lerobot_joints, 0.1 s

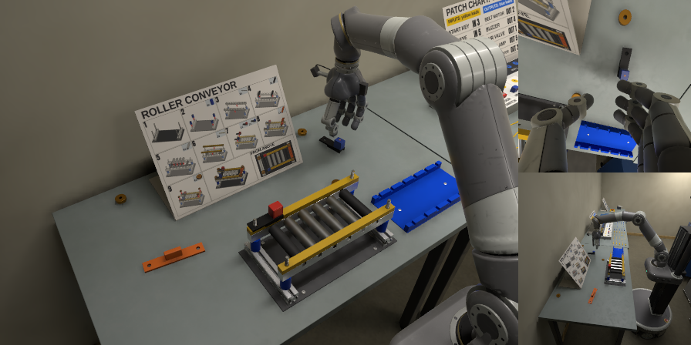R joints 9 36 -7 72 -22 85 33, 686 -163 942, -1 -3 -100, 29 -96 3, 37, tips 0 -31 176, 30 29 178, 0 29 178, -30 29 178. Torso joints 630. Base. Camera -20 523 1635, 64 -38 -67, -52 -85 -1
{"j1.pos": 9.2, "j2.pos": 36.5, "j3.pos": -7.3, "j4.pos": 72.0, "j5.pos": -22.0, "j6.pos": 85.1, "j7.pos": 32.7, "grip.pos": 24, "thumb_x.pos": 0.0, "thumb_y.pos": -31.2, "thumb_z.pos": 175.9, "index_x.pos": 30.3, "index_y.pos": 29.1, "index_z.pos": 178.1, "middle_x.pos": 0.0, "middle_y.pos": 29.4, "middle_z.pos": 178.3, "ring_x.pos": -30.3, "ring_y.pos": 28.8, "ring_z.pos": 178.0, "t1.pos": 630.4, "forward.pos": 0.0, "left.pos": 0.0, "turn_left.pos": 0.0}

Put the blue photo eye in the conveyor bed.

{"j1.pos": 10.2, "j2.pos": 41.2, "j3.pos": -9.3, "j4.pos": 65.9, "j5.pos": -20.9, "j6.pos": 85.6, "j7.pos": 37.7, "grip.pos": 25, "thumb_x.pos": 0.0, "thumb_y.pos": -31.2, "thumb_z.pos": 175.9, "index_x.pos": 30.3, "index_y.pos": 28.8, "index_z.pos": 178.5, "middle_x.pos": 0.0, "middle_y.pos": 28.8, "middle_z.pos": 178.5, "ring_x.pos": -30.3, "ring_y.pos": 28.2, "ring_z.pos": 177.4, "t1.pos": 630.4, "forward.pos": 0.0, "left.pos": 0.0, "turn_left.pos": 0.0}
